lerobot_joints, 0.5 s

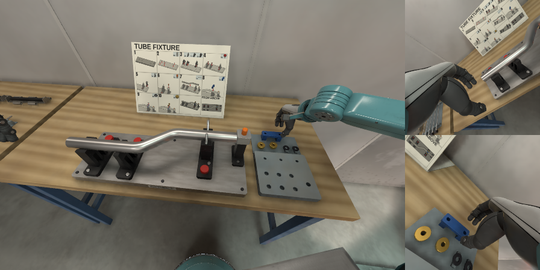R joints 80 75 -83 116 47 -65 67, 504 -378 919, 0 0 -100, 96 -27 0, 40, tips 15 20 124, 24 74 125, 6 74 126. L joints 118 93 -85 131 88 -77 30, 399 362 1097, 0 0 -100, -98 17 0, 50, tips 15 -14 125, 24 -80 126, 7 -79 125. Torso joints 284. Base. Camera 155 -13 1337, 66 -11 -75, -17 -99 0
{"right_j1.pos": 80.3, "right_j2.pos": 75.1, "right_j3.pos": -83.0, "right_j4.pos": 116.1, "right_j5.pos": 47.3, "right_j6.pos": -64.6, "right_j7.pos": 66.7, "right_grip.pos": 41, "right_thumb_x.pos": 14.7, "right_thumb_y.pos": 19.7, "right_thumb_z.pos": 124.5, "right_index_x.pos": 23.9, "right_index_y.pos": 74.5, "right_index_z.pos": 125.5, "right_middle_x.pos": 6.0, "right_middle_y.pos": 74.0, "right_middle_z.pos": 125.6, "left_j1.pos": 118.5, "left_j2.pos": 92.8, "left_j3.pos": -84.5, "left_j4.pos": 130.8, "left_j5.pos": 88.0, "left_j6.pos": -77.5, "left_j7.pos": 29.7, "left_grip.pos": 52, "left_thumb_x.pos": 15.2, "left_thumb_y.pos": -14.1, "left_thumb_z.pos": 124.6, "left_index_x.pos": 23.6, "left_index_y.pos": -79.6, "left_index_z.pos": 125.9, "left_middle_x.pos": 6.6, "left_middle_y.pos": -79.0, "left_middle_z.pos": 125.4, "t1.pos": 284.0, "forward.pos": 0.0, "left.pos": 0.0, "turn_left.pos": 0.0}

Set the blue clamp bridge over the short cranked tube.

{"right_j1.pos": 77.8, "right_j2.pos": 74.2, "right_j3.pos": -83.9, "right_j4.pos": 114.8, "right_j5.pos": 44.3, "right_j6.pos": -62.6, "right_j7.pos": 68.9, "right_grip.pos": 30, "right_thumb_x.pos": 14.7, "right_thumb_y.pos": 26.7, "right_thumb_z.pos": 124.5, "right_index_x.pos": 23.9, "right_index_y.pos": 69.5, "right_index_z.pos": 125.5, "right_middle_x.pos": 6.0, "right_middle_y.pos": 68.0, "right_middle_z.pos": 125.6, "left_j1.pos": 118.5, "left_j2.pos": 92.8, "left_j3.pos": -84.5, "left_j4.pos": 130.8, "left_j5.pos": 88.0, "left_j6.pos": -77.5, "left_j7.pos": 29.7, "left_grip.pos": 53, "left_thumb_x.pos": 15.3, "left_thumb_y.pos": -14.3, "left_thumb_z.pos": 124.6, "left_index_x.pos": 23.6, "left_index_y.pos": -79.8, "left_index_z.pos": 125.9, "left_middle_x.pos": 6.5, "left_middle_y.pos": -79.1, "left_middle_z.pos": 125.4, "t1.pos": 284.0, "forward.pos": 0.0, "left.pos": 0.1, "turn_left.pos": 0.0}
